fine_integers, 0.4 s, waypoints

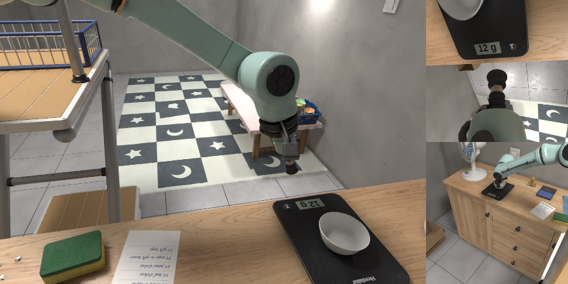R 568 692 116, 13 33 -94, 2 -94 -33, 40. Camera 934 452 439, -83 17 -53, 20 98 1
56766,69150,11579,-28013,40,-1923,4000

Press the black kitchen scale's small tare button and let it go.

57915,70356,7825,-27962,26,-1960,4000
